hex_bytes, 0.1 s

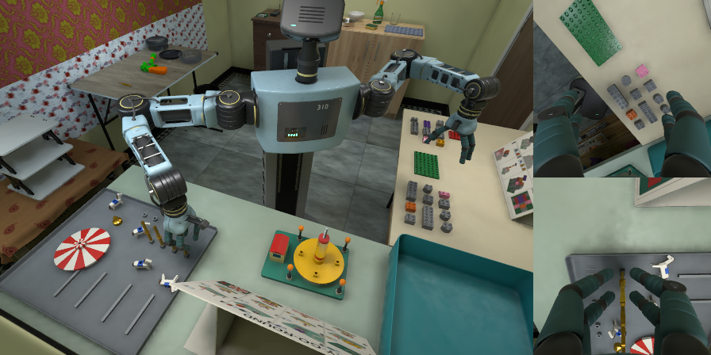R -227 687 462, 0 100 0, -38 -1 -92, 20, tips 18 -18 131, 19 18 131, -19 18 131, -19 -18 131. L 640 597 784, -1 100 -1, 54 0 -84, 112, tips 19 66 131, 19 -66 131, -19 -66 131, -19 66 131. Base. Camera 1575, 0 69 73, 100 -1 0

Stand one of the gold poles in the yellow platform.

800800800800800800EAE8008268008007DA8008007DA800800826800800800800800800800000800800800800800800800800800800800800800800800
